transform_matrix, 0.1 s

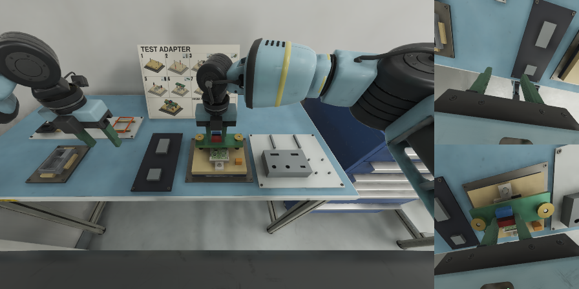R 517 2 951, 0 0 -100, 0 -100 0, 34. L 455 314 1003, 0 0 -100, 1 -100 0, 62. Base. Head 0 50. Camera 191 0 1306, 64 0 -77, 0 -100 0
right matrix: 1.000 0.003 -0.002 0.517 0.003 -1.000 -0.002 0.002 -0.002 0.002 -1.000 0.951; gripper: 0.034
left matrix: 1.000 0.008 0.001 0.455 0.008 -1.000 0.004 0.314 0.001 -0.004 -1.000 1.003; gripper: 0.062
base: 0.000 0.000 0.000
head: 0.000 0.872

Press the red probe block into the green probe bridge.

right matrix: 1.000 0.003 -0.011 0.516 0.003 -1.000 -0.002 0.003 -0.011 0.002 -1.000 0.952; gripper: 0.046
left matrix: 1.000 0.008 0.001 0.455 0.008 -1.000 0.004 0.314 0.001 -0.004 -1.000 1.002
head: 0.001 0.870
